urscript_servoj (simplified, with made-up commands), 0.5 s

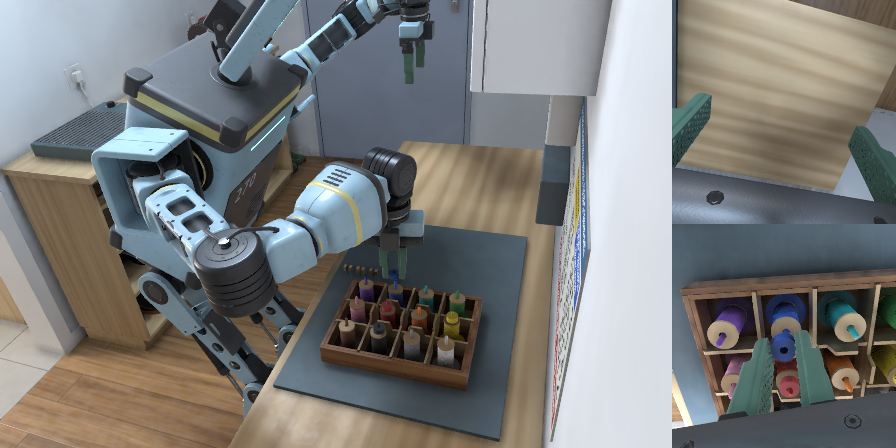R joints 116 42 -85 109 -89 95 -32, 477 -184 110, 1 0 -100, 99 16 1, 19. L joints 153 64 -94 109 -64 112 -130, 401 344 308, 0 0 -100, 0 100 0, 110. Torso joints 415. Base. Camera 700 -957 751, -33 77 -55, 94 33 -9
right: servoj([2.0204, 0.7360, -1.4795, 1.9021, -1.5475, 1.6562, -0.5666])
right: rq_move(212)
left: servoj([2.6654, 1.1244, -1.6372, 1.9078, -1.1159, 1.9569, -2.2773])
left: rq_move(0)
set_torso([0.415])
set_base([0.000, 0.000, 0.0000])

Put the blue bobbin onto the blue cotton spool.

right: servoj([2.0077, 0.7426, -1.4856, 1.8973, -1.5632, 1.6473, -0.5782])
right: rq_move(226)
